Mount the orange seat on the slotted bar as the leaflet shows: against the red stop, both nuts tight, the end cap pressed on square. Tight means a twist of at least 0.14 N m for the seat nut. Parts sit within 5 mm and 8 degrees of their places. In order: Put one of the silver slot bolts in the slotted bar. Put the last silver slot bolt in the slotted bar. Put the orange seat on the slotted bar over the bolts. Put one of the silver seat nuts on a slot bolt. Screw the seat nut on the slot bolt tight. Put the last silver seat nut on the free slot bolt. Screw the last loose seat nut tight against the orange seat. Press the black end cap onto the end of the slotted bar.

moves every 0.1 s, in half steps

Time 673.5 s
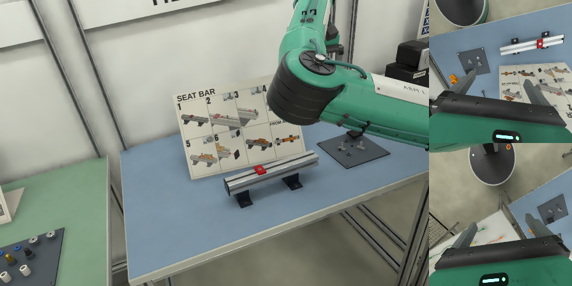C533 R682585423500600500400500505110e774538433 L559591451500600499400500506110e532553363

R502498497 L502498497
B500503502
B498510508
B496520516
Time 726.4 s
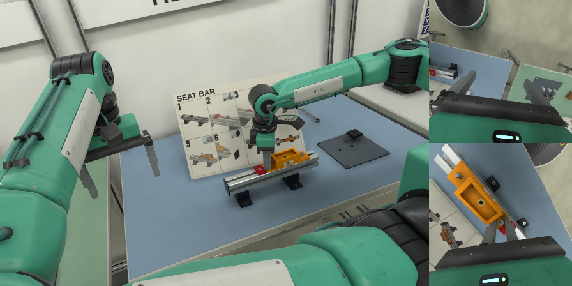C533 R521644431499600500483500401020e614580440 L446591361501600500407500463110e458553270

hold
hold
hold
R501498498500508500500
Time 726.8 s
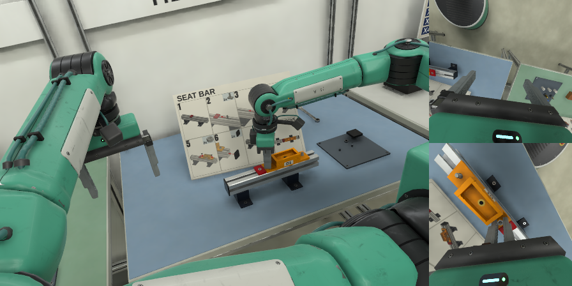C533 R522644431499600500482500402012e614580440 L446591361501600500407500463110e458554270

R501498498500548500500
R501498498499592502500
R501498498499610502500
R501498498499614502500
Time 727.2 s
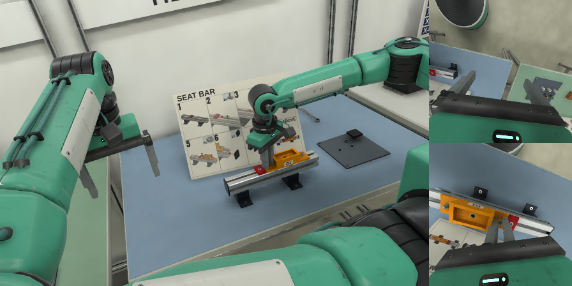C533 R521644431499600500424499435012e614579440 L446591361501600500407500463110e458554270

R501498498499614502500e494488495
R501498498499614502500
R501498498500612500500
R501498498500612500500
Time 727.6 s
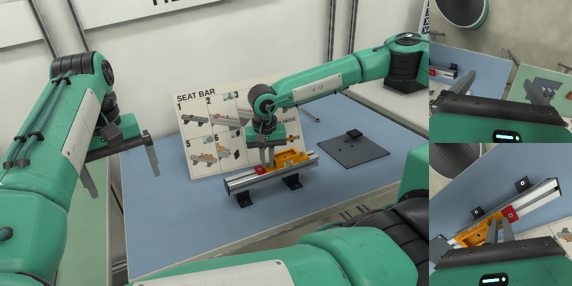C533 R521644431500600500401500516012e613576439 L446591361501600500407500463110e458554270

R501498498500614503500e496484495
R501498498500612503500
R501496498499614502500
R501496498499614502500
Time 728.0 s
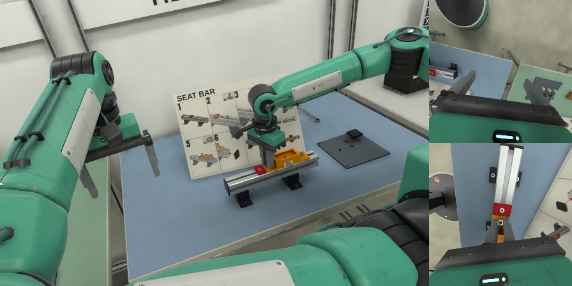C533 R521644431500600499449501586012e613573438 L446591361501600500407500463110e458554270

R501496498500612503500
R501496498502614501500e492480491
R500496500500612500500
R500496500500612503500
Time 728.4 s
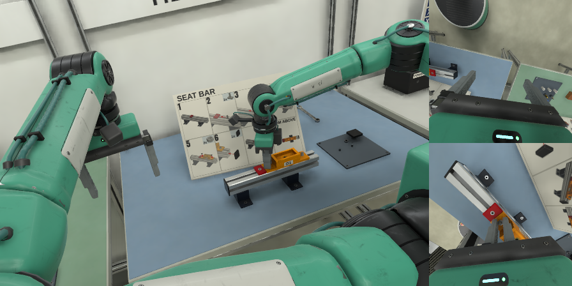C533 R521644430500600499533501594012e612569436 L446591361501600500407500463110e458554270

R500498500500614503500
R500498500500614503500e491476488
R501496498499612502500
R501496498500612500500
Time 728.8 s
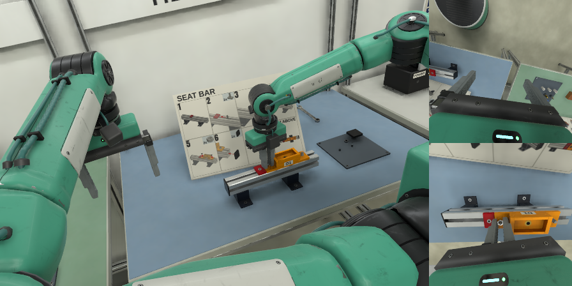C533 R521644430500600499594501535012e611563435 L446591361501600500407500463110e458553270

R500496500500614500500
R502496501500614503500
R502496501500612503500e489472482
R503496500500604500500
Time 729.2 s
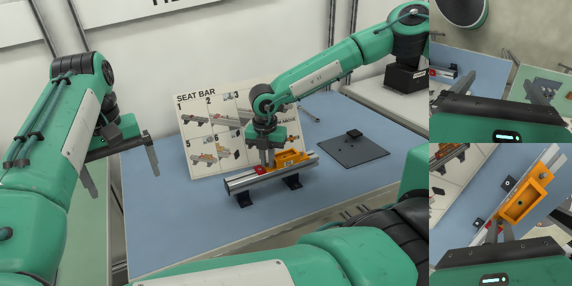C533 R521644430499600499588500452012e610558431 L446591361501600500407500463110e458553270

R501496498500564500500
hold
R503496500502504501500
hold
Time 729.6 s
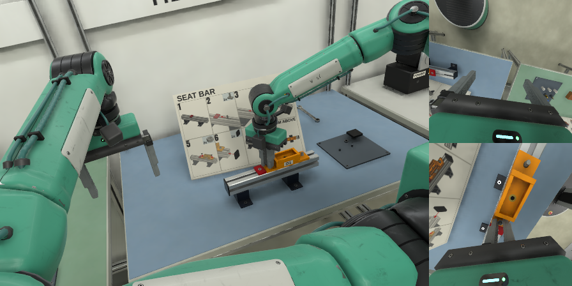C533 R521644430499600500576500436012e609555430 L446591361501600500407500463110e458553270

hold
R502496501500498500515
R502496501500498500504
R501496498500494500500
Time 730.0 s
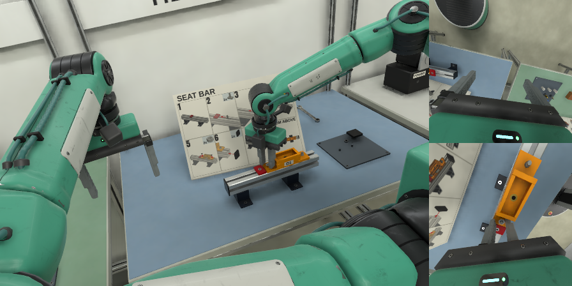C533 R521644431500600500577500437016e609555430 L446591361501600500407500463110e458553270

R502488497500466500500
R500478497500432500500
R498484496500406500500
R496494495500390500500
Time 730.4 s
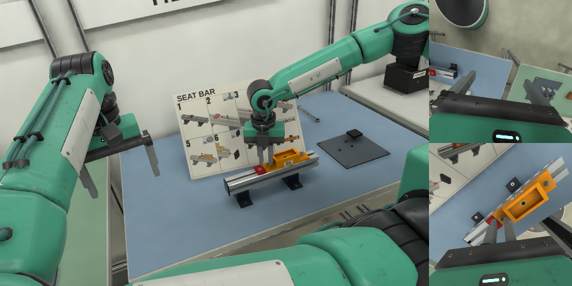C533 R520641430500600499599500489016e610558431 L446591361501600500407500463110e458553270

R498500496502384501500
R501500498502386501500
R503498500501384498500
R503498500501386498500
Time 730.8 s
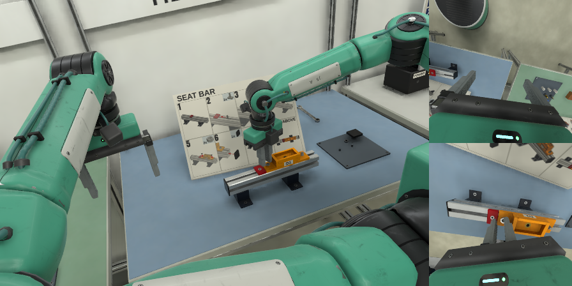C533 R520641430500600500571500570016e611564434 L446591361501600500407500463110e458554270

R501498498500384500500
R504498498500384500500
R504498498502384501500e501518506
R502500497502384501500
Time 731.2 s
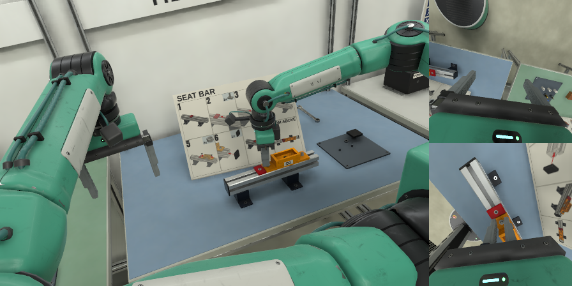C533 R520641430499600500490500600016e612569436 L446591361501600500407500463110e458554270

R501498498500384500500
R503498500501384498500
R503498500501384498500
R504498498500384500500
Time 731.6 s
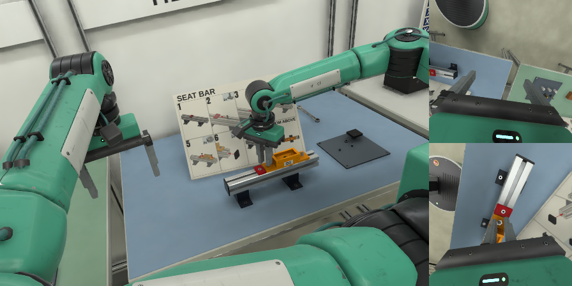C533 R520641430500600500423500564016e612573437 L446591361501600500407500463110e458554270

R504498498500382500500
R503498500500382500500
R501498498500384500500e496510499
R502500497501384498500
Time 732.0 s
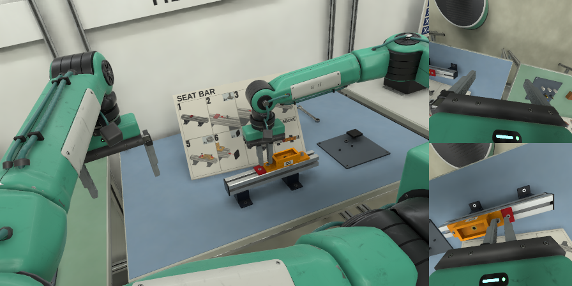C533 R520641430499600499405499469016e613576438 L446591361501600500407500463110e458553270

R502498497503384500500
R503498500500384500504
R504498501500384500500
R504500498500392500500
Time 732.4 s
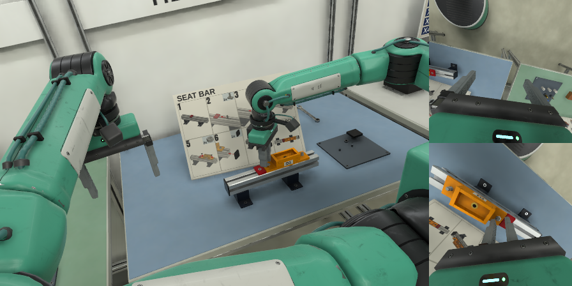C533 R520641430499600499464499407020e613579439 L446591361501600500407500463110e458553270

R502498497500432500500
hold
hold
R503498500502500501500
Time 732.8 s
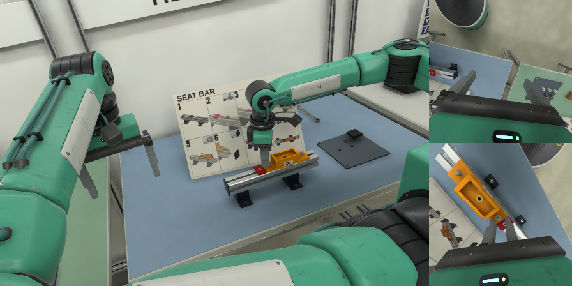C533 R520641430499600499483499402020e613580439 L446591361501600500407500463110e458553270

hold
R503498500500500500500
hold
hold
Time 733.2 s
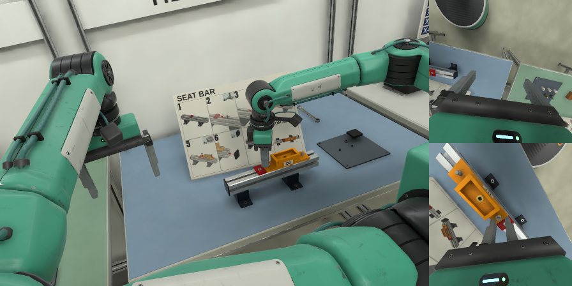C533 R520641430499600500483499401020e613580439 L446591361501600500407500463110e458553270

R509502502
R515508504
R512512501
R506512499
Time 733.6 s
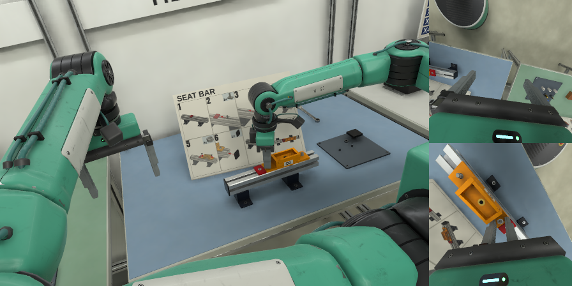C533 R521643431499600500483499401020e614581440 L446591361501600500407500463110e458553270

hold
R503502500500500500480
hold
R504498498
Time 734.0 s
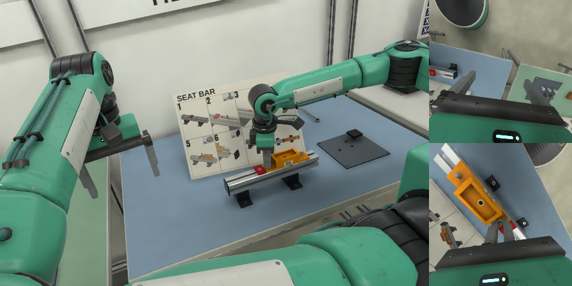C533 R521644431499600500483499401012e614581440 L446591361501600500407500463110e458553270

hold
R503498500500508500500
R501498498500548500500
R501498498500592500500
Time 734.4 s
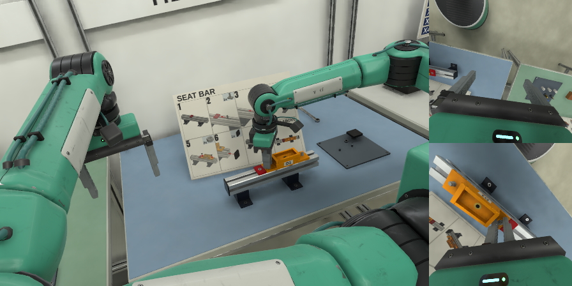C533 R521644431499600500467499406012e614581440 L446591361501600500407500463110e458553270

R501498498500608500500e492486494
R501498498499614502500
R501498498499612502500
R501498498499614502500
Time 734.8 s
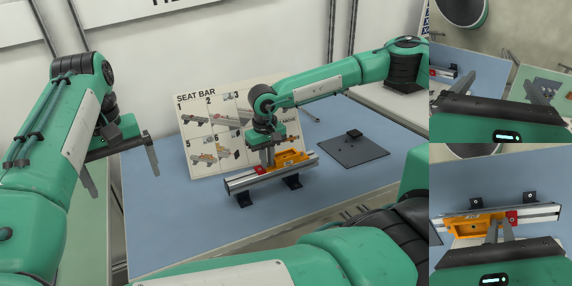C533 R521644431500600499404499473012e614578439 L446591361501600500407500463110e458554270

R501498498500614500500
R501498498500614500500
R501498498500612503500
R501498498500614503500e496482495
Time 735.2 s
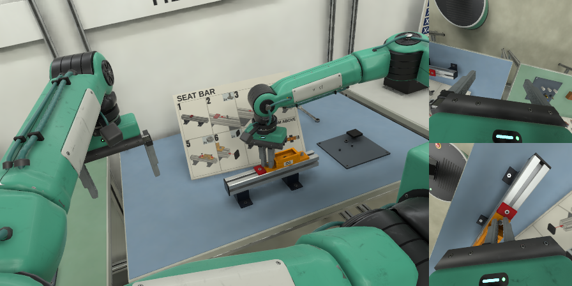C533 R521644431500600500412500547012e613576439 L446591361501600500407500463110e458554270

R501498498500614503500
R500498497499614502500
R501496498499612502500
R501496498500614503500
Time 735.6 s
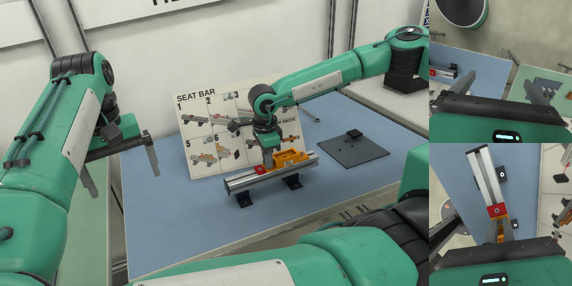C533 R521644430500600499490501599012e613572438 L446591361501600500407500463110e458554270

R500496500500612503500
R500496500499614502500e492482491
R500496500499614502500
R500496500502614501500
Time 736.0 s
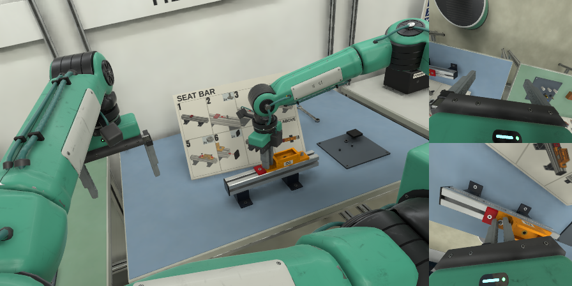C533 R521644430500600499570501571012e612568436 L446591361501600500407500463110e458554270

R500496500502614501500
R500498500500612503500
R500496500500612503500e490476487
R500496500500612500500
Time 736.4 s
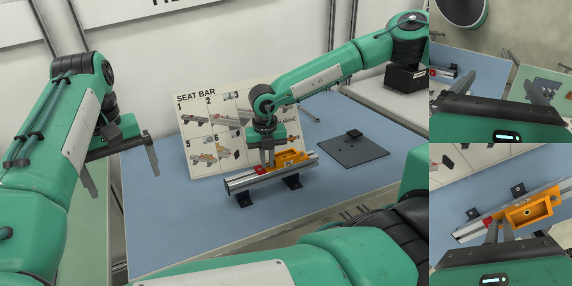C533 R521644430500600499600500492012e611563434 L446591361501600500407500463110e458553270

R500496500500612500500
R500496500500606503500
R503496500500564503500
R503496500502522501500
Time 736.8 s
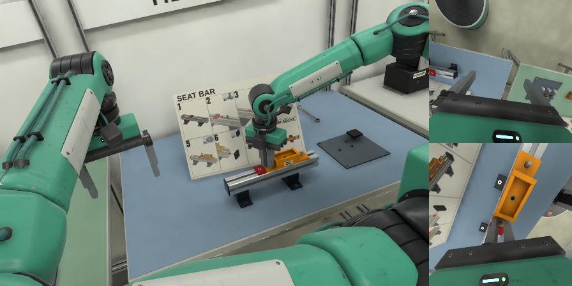C533 R521644430500600500578500437012e610558432 L446591361501600500407500463110e458553270

hold
hold
R500496500499500502514
R500496500499500502504
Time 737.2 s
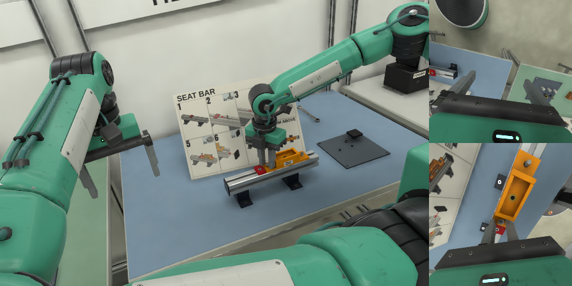C533 R521644431499600499577500436025e610558432 L446591361501600500407500463110e458553270

R503496500
R504488498
R502478497500494500500
R498482496500466500500
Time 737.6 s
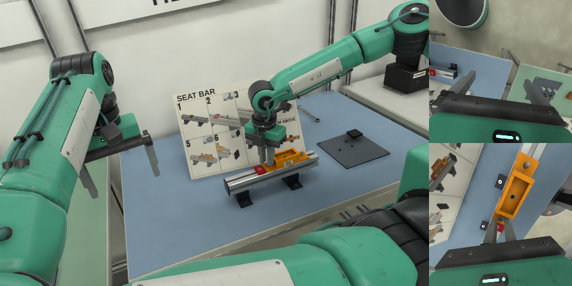C533 R521641430499600499580500440016e610557432 L446591361501600500407500463110e458553270

R494492495503432500500
R495500496503406500500
R501500498500392500500
R503498500500384500500
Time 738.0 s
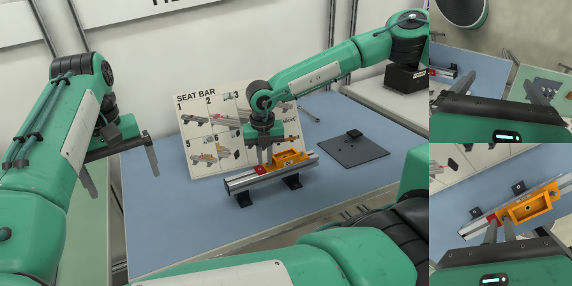C533 R520641430499600499600501510016e610562433 L446591361501600500407501463110e458553270

R503498500501384498500
R504498498501382498500e496522505
R504500498500384500500
R503498500502384501500
